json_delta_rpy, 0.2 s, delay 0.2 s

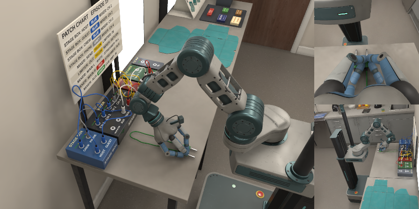R 340 167 875, -70 4 -71, 54 68 -50, 7, tips 0 -7 157, 11 0 158, 0 19 156, -18 0 156. Base. Camera 215 845 1758, 24 -69 -68, -94 -35 2

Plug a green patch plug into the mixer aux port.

{"arm": {"position": {"x": 0.1, "y": 0.1, "z": 7.8}, "grip": 0.00}}
